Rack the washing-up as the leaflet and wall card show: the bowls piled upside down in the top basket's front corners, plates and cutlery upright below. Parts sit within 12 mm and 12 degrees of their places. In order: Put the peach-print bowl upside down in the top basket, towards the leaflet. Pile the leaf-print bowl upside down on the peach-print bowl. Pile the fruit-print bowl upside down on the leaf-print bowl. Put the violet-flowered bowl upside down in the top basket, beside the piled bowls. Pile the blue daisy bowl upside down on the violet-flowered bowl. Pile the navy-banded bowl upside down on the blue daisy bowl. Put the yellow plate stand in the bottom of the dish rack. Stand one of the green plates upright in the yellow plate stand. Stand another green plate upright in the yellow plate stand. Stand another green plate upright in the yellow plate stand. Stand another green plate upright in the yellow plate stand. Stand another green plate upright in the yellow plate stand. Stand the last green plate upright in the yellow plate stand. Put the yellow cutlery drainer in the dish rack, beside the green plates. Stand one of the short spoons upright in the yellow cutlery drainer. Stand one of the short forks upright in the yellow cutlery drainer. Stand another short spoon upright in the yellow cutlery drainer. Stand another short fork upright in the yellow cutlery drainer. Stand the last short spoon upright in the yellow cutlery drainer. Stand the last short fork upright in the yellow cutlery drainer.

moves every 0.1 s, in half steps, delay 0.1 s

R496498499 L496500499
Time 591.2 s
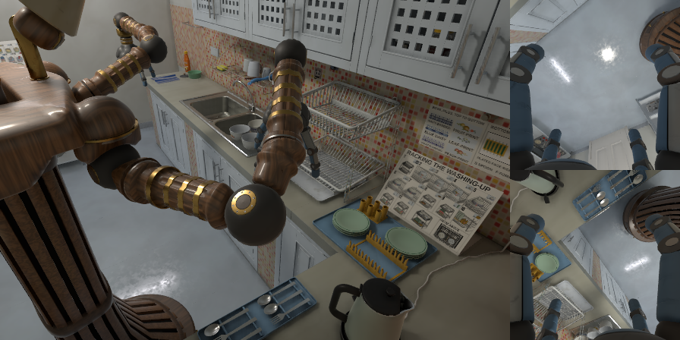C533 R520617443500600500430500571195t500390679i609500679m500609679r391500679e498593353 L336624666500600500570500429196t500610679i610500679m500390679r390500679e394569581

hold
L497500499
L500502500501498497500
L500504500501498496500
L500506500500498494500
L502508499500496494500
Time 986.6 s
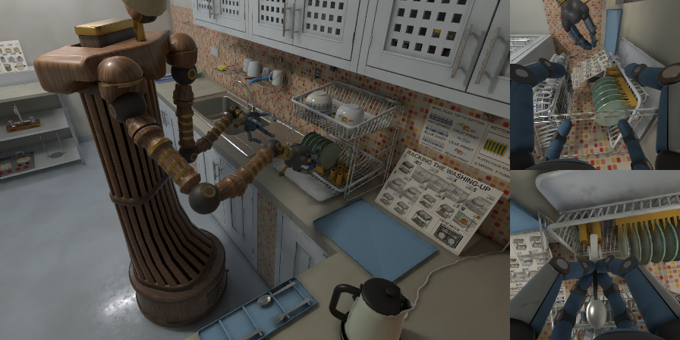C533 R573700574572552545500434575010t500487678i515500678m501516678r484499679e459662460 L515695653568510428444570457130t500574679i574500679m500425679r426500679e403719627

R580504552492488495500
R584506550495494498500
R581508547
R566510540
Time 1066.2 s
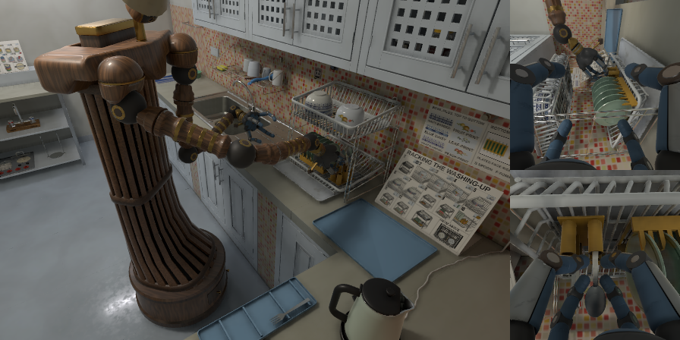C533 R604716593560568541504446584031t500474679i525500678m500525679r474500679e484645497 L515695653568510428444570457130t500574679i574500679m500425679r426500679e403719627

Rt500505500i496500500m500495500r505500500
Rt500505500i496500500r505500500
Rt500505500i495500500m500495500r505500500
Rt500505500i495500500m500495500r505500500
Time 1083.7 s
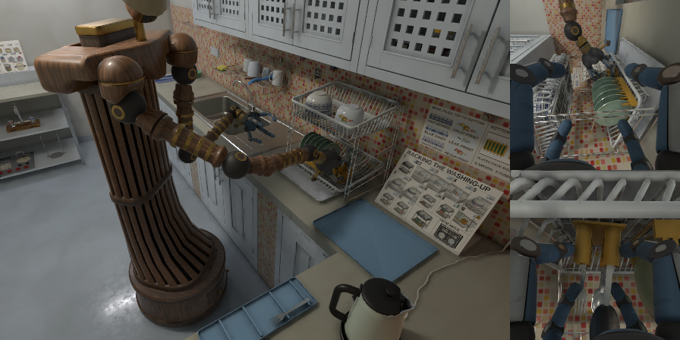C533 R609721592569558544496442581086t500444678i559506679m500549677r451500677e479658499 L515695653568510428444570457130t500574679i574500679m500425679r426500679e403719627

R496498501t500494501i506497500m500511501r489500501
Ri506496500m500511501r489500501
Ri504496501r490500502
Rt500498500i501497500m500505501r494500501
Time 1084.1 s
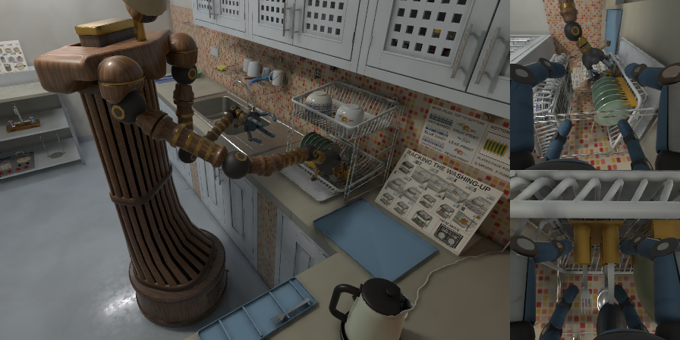C533 R609721592569558544496442581101t500438679i564502679m500560678r441500678e479658499 L515695653568510428444570457130t500574679i574500679m500425679r426500679e403719627

Rt500493500i505498500m500509501r491500501
Rt500492500i505499500m500509501r491500500
Rr493500500
hold
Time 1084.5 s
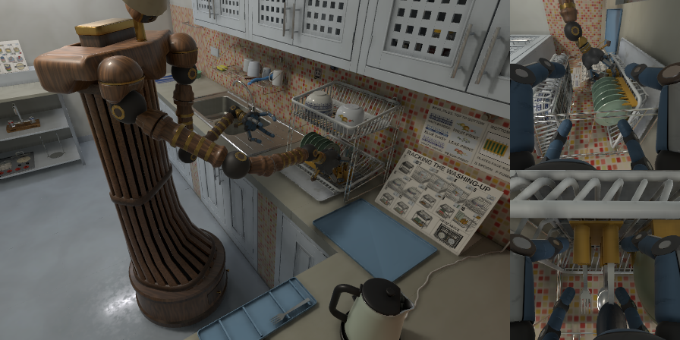C533 R609721592569558544496442581117t500431679i569500679m500568679r432500679e479658499 L515695653568510428444570457130t500574679i574500679m500425679r426500679e403719627

hold
Rt500498500i503500500m500503500r497500500
Rt500492500i508500500m500508500r492500500
Rt500490500i510500500m500510500r490500500
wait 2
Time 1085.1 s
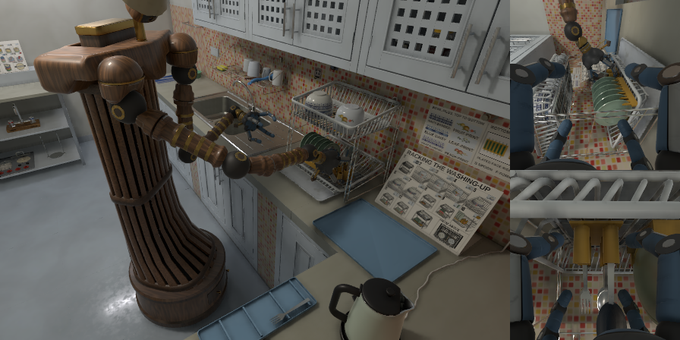C533 R609721592569558544496442581137t500421679i578500679m500578679r422500679e479658499 L515695653568510428444570457130t500574679i574500679m500425679r426500679e403719627

hold
hold
hold
R498496501
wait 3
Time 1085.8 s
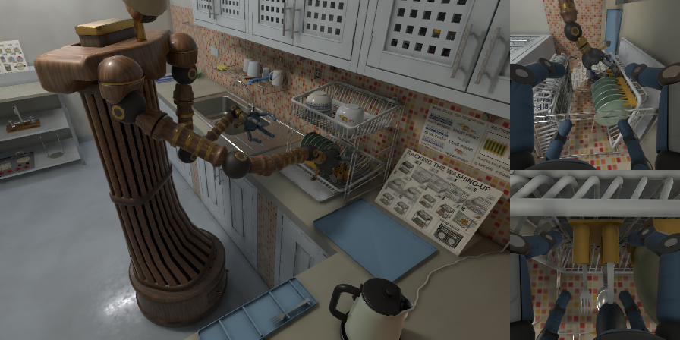C533 R609720592569558544496442581139t500420679i579500679m500579679r421500679e479658499 L515695653568510428444570457130t500574679i574500679m500425679r426500679e403719627

hold
R495498498
hold
hold
R496496499
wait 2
R478484487 L503476497502500506500
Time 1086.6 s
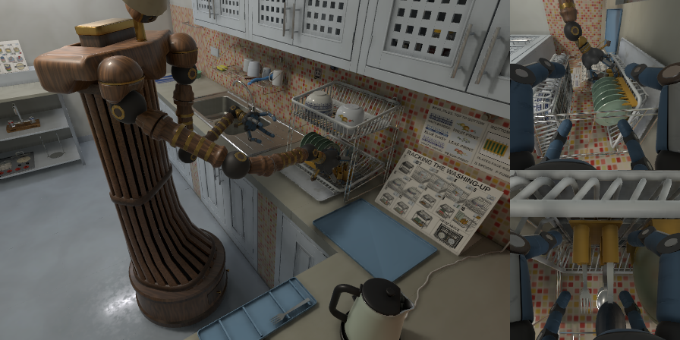C533 R609720592569558544496442581139t500420679i579500679m500579679r421500679e479658499 L515695653568510428444570457130t500574679i574500679m500425679r426500679e403719627

R460472472 L509454497503500509500
R454472466 L508444497506502511500
R453476470t500501500i499500500m500499500r501500500 L506444500506502511500
R453484470 L511446500504502511500
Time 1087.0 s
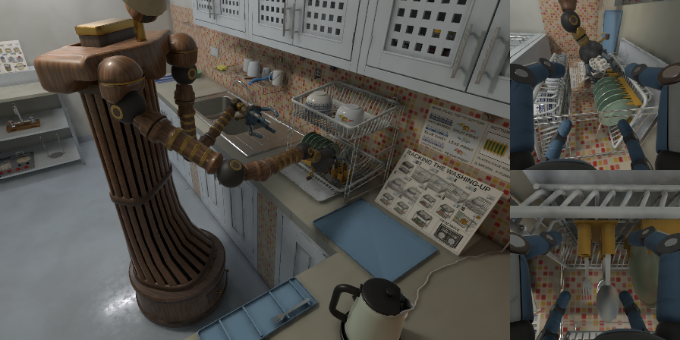C533 R600715586569557544496442581139t500420679i579500679m500579679r421500679e473662487 L517685653567518428438567460130t500575679i574500679m500425679r426500679e408719635

R452492468t500504500i497500500m500498500r503500500 L513446502504502511500
R456496473t500503500m500498500e476512458 L513446502506500511500
R464496483502498499500t500506500i492500500m500492500r508500500e480510469 L512444498506500511500
R476498494t500503500i496500500m500496500r504500500e486510486 L509448497504502511500
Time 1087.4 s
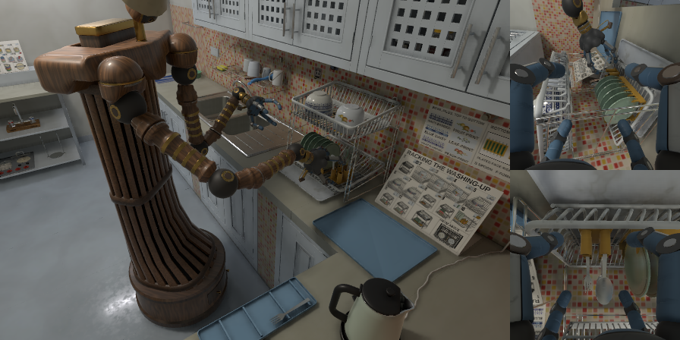C533 R591714581569557545495442581133t500424679i576500679m500576679r424500679e467666477 L520673653564527428431562462130t500575679i574500679m500425679r426500679e418719646

R487502500501500497500t500507500i493500500m500492500r507500500e491510499 L508456497503502509500
R493504505502500495500t500511500i490500500m500489500r510500500e495510504 L504474499502500506500
R494502506503500497500t500512500i488500500m500488500r512500500e496510506
R494500506503500497500t500512500i488500500m500488500r512500500
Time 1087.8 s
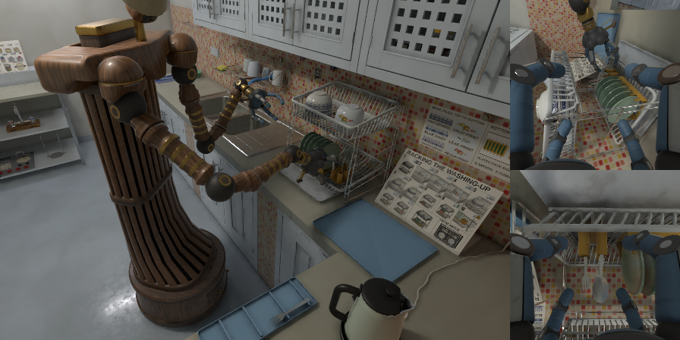C533 R589715582570555546494441580110t500435679i565500679m500565679r434500679e465668477 L522668653562532428428559464130t500575679i574500679m500425679r426500679e424718652

R494500506503500497500t500512500i488500500m500488500r512500500
R496502506502500495500t500512500i488500500m500488500r512500500
R496502506t500512500i488500500m500487500r512500500
R494502506503500497500t500512500i488500500m500487500r512500500
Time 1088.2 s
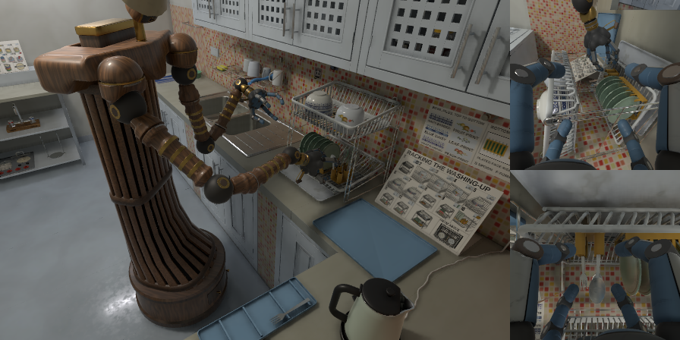C533 R589715584571552546492440579082t500450679i552500679m500551679r448500679e464671479 L522668653562532428428559464130t500575679i574500679m500425679r426500679e424718652

R494500506503500497500t500512500i488500500m500487500r512500500
R494502506502500495500t500512500i488500500m500487500r512500500
R496502506502500495500t500512500i487500500m500487500r512500500
R498500505t500512500i487500500m500487500r512500500
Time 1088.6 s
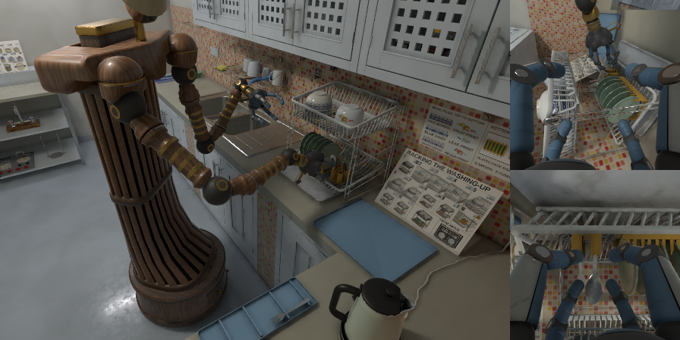C533 R588716586573549548490438578052t500465679i538500679m500536679r462500679e462674480 L522668653562532428428559464130t500575679i574500679m500425679r426500679e424718652

R500498506501502497500t500511500i487500499m500487499r513500499
R505500509t500505500i494500499m500493499r511500499
R509500507502500499500t500504500i494500500m500495500r506500500
R508496504t500501500i499500500m500498500r501500500
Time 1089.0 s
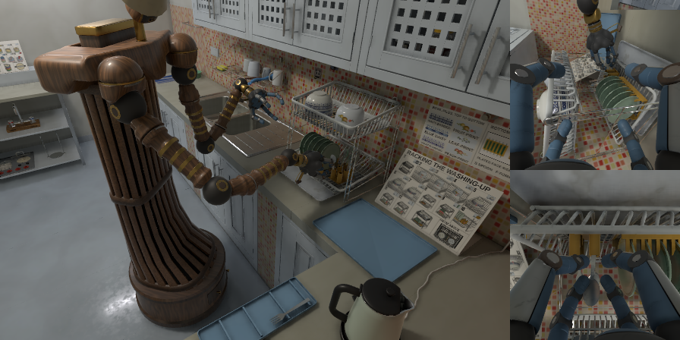C533 R590716588574548548490438578032t500474679i527500679m500526679r475500679e462675482 L522668653562532428428559464130t500575679i574500679m500425679r426500679e424718652

Rt500504498i494500498m500494497r504500498
Rt500501500i498500500m500499500r502500500
Rt500502499i496500498m500496498r504500498
Rt500504498i494500497m500494497r506500497
Rt500500501i500500501m500501501r499500501
